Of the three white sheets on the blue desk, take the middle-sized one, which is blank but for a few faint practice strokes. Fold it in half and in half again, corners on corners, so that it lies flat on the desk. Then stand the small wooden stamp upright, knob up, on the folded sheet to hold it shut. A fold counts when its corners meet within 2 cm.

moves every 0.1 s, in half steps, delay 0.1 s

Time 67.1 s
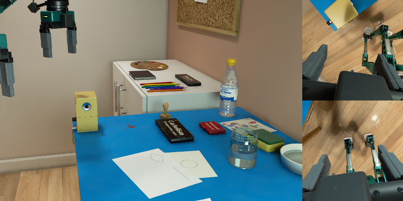C517 R416548407500600500450500413094e369513353 L429540504500600500450500413094e382482561

hold
Le506516506
Le517542515
Le525556517
Le527558513
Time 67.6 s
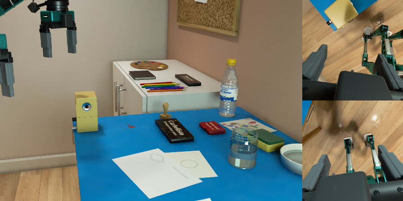C517 R416548407500600500450500413094e369513353 L429540504500600500450500413094e385490564

Le525554509
Le524550505
Le522546503
Le520540501
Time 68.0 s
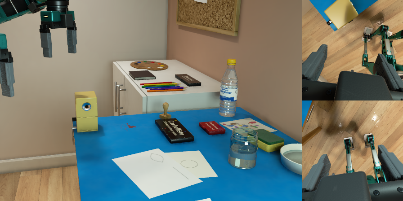C517 R416548407500600500450500413094e369513353 L429540504500600500450500413094e390501565

Le516536501
Le514528499
Le512526499
Le512522497
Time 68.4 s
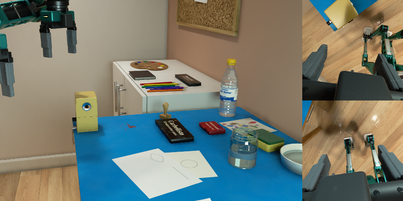C517 R416548407500600500450500413094e369513353 L429540504500600500450500413094e394508565

hold
Le510514497
L510502491500496500500
L529508476500490496500
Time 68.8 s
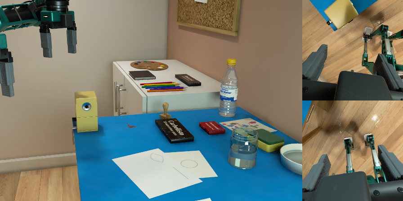C517 R416548407500600500450500413094e369513353 L429540503500600500451500413094e396511564

L548518461500484494500
L565526448500478494500
L573532440500474492500
L575536438499472490500
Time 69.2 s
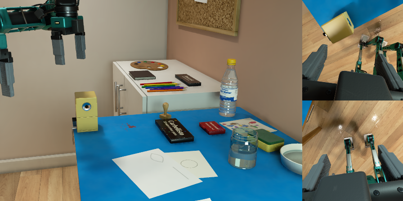C517 R416548407500600500450500413094e369513353 L443545493505600500466502406094e411515555

L573538440499472490500e559522449
L573542442499472490500e553518445
L573544442499472488500e547520445
L571550442499472488500e545524439
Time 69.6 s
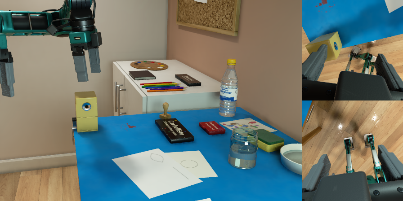C517 R416548407500600500450500413094e369513353 L459555479511599502487504401094e423520543

L569552444499470490500e541526438
L569552446499470490500e536524436
L569552446499472488500e532524434
L569554446499472488500e528520434
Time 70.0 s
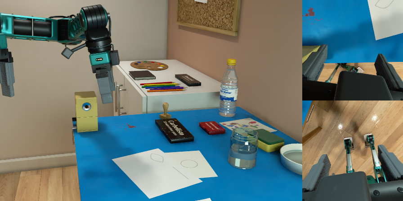C517 R416548407500600500450500413094e369513353 L474566467518598506510504401094e432525528

L567556448499472488500e526522428
L567554448499472490500
L567556448499472490500
L567554446499474488500
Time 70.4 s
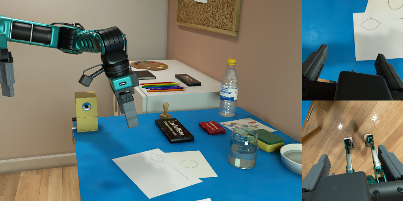C517 R416548407500600500450500413094e369513353 L489579455522597511532503405094e437530511

L563552450499476490500
L556546457500480492500
L546534465500484492500
L535522474498488494500
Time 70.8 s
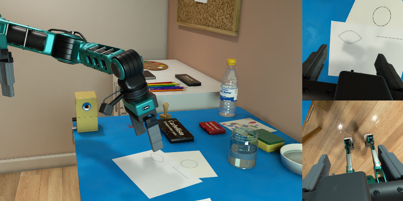C517 R416548407500600500450500413094e369513353 L501589445526595515547501411094e438534491

L523514485498494496500
L510506493500498498500
hold
hold
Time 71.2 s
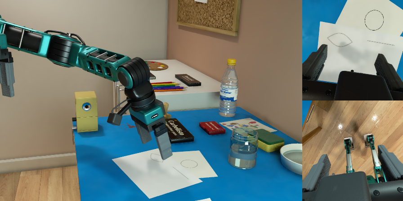C517 R416548407500600500450500413094e369513353 L504591443527595515549500413094e437534486

hold
L501522474502498496500
L499542452504498494500
L498542464
L499532490500500498500
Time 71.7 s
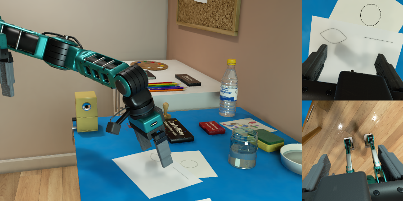C517 R416548406500600500450500413094e369513353 L504597437529594517550501413094e435536477

L500524500
L500516498
L500508500
hold
